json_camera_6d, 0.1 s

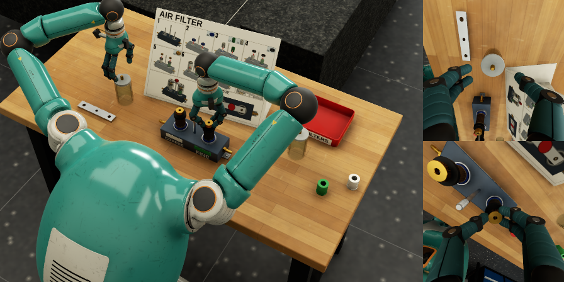R -11 -57 1831, 0 64 77, 97 -20 17, 16, tips 0 -16 145, 12 17 146, -12 17 146. L -291 -234 1949, 0 64 77, 50 -66 55, 74, tips 0 46 145, 12 -45 146, -12 -45 146. Base. Camera 2337, 0 -64 -77
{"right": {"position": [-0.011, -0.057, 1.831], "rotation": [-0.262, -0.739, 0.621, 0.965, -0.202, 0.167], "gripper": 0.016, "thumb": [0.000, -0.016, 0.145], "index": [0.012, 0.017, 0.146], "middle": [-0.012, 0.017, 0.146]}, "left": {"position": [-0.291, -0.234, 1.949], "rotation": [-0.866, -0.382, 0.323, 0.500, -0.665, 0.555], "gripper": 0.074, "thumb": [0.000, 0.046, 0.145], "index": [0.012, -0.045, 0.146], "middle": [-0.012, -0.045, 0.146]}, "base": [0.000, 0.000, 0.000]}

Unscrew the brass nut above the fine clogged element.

{"right": {"position": [-0.010, -0.057, 1.831], "rotation": [-0.710, -0.539, 0.454, 0.705, -0.546, 0.453], "gripper": 0.000, "thumb": [0.000, 0.014, 0.127], "index": [0.012, -0.006, 0.135], "middle": [-0.012, -0.006, 0.135]}, "left": {"position": [-0.291, -0.234, 1.950], "rotation": [-0.866, -0.382, 0.323, 0.500, -0.665, 0.555], "gripper": 0.075, "thumb": [0.000, 0.046, 0.145], "index": [0.012, -0.046, 0.146], "middle": [-0.012, -0.046, 0.146]}, "base": [0.000, 0.000, 0.000]}
